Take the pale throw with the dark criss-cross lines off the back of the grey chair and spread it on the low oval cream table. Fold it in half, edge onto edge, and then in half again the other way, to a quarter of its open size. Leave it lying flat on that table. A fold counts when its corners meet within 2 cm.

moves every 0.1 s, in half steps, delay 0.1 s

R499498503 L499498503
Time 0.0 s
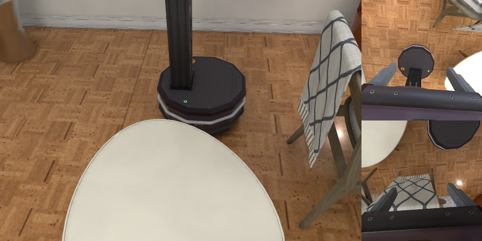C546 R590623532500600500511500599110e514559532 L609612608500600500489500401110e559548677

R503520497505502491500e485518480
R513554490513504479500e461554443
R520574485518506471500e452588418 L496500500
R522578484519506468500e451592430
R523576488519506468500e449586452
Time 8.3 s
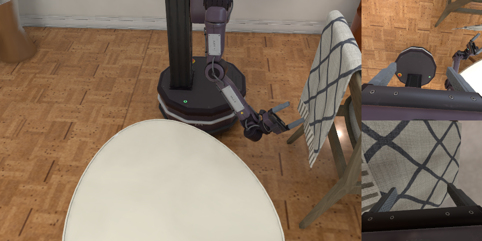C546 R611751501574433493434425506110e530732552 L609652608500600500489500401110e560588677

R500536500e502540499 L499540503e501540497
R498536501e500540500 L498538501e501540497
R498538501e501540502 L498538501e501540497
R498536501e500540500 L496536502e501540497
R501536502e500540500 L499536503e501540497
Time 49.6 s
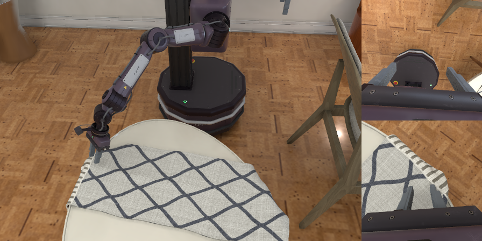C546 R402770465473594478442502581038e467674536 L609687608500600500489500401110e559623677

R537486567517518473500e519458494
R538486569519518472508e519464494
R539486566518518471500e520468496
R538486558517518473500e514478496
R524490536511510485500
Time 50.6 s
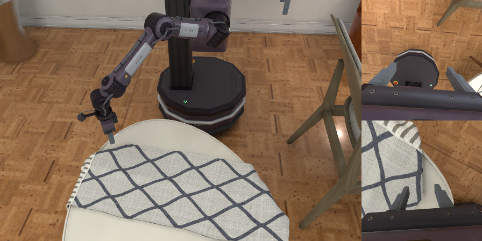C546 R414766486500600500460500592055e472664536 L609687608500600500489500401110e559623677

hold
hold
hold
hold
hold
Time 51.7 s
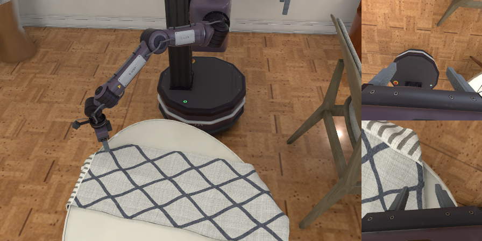C546 R406779483504600494463507593058e465684534 L609687608500600500489500401110e559623677

R497542499e498562486
R500522500e502534490
R501504502e500512496
R501500502
hold
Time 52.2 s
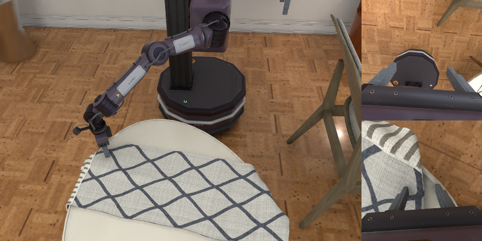C546 R406784482504600494464507593058e465692533 L609687608500600500489500401110e559623677

hold
R501500502500500500460
R501500502500500500460
R501500502500500500460
hold
R501500502500500500460
R501500502500500500490
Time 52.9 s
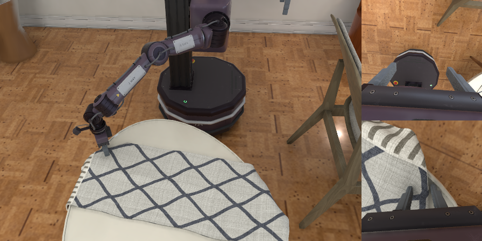C546 R406784482504600493464508593024e465692533 L609687608500600500489500401110e559623677

R499502503501500502491
R499502503503500501491
R500500504502500499491
R501502502500500500492
R501502502500500500495
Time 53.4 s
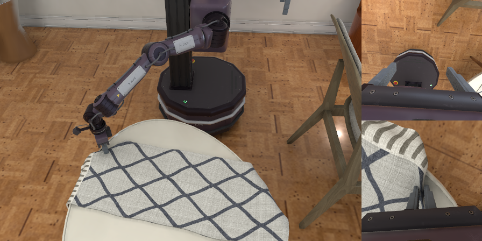C546 R406784482505600494464508593010e465692533 L609687608500600500489500401110e559623677

R501502502500500500495
R501502502500500500495
hold
hold
hold
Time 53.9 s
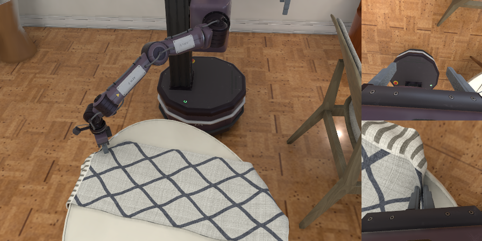C546 R406784482505600493464508593006e465692533 L609687608500600500489500401110e559623677

hold
hold
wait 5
R501496502e501498497 L498494501e500494500
R501484502e501486497 L498482501e500482500
R501468502e501470497 L501468502e502468499
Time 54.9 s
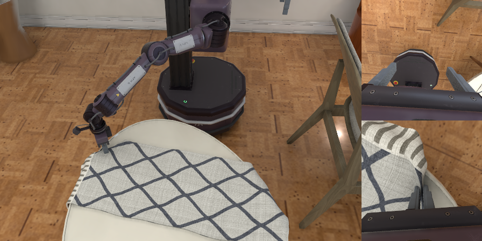C546 R406783482505600493464508593006e465691533 L609686608500600500489500401110e559621677

R501454502501500502490e502458499 L501456502e498460496
R499444503e500452500 L501448502e493458494
R499450503e500456500 L501452502e496460495
R501458502e501462497 L501460502e499460498
R503458501e501462497 L501460502e499460498
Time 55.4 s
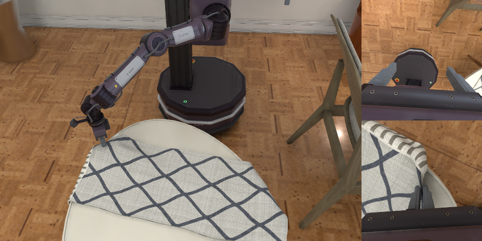C546 R406771482504600494463507593005e465678533 L609674608500600500489500401110e558610676

R501458502e501462497 L501460502e501460497
R499458503e501462497 L501460502e501460497
R500456500e501462497 L501458502e501460497
R500458500e501462497 L501460502e501460497
R501462502e501464497 L501464502e502460499
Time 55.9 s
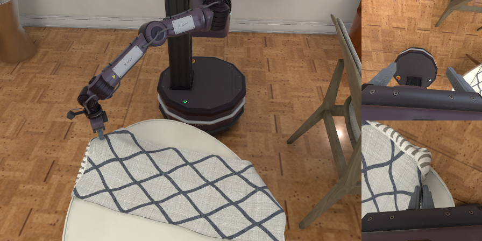C546 R406759482504600494464507593005e465667533 L609662608500600500489500401110e558598676

R503470501e501470497 L501472502e507462501
R501484502e501484497 L501484502e507476501
R501494502
hold
hold
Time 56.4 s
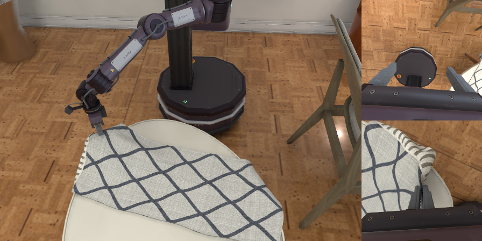C546 R406755482504600494464507593005e465662533 L609657608500600500489500401110e559593677

hold
L499500503
hold
hold
hold
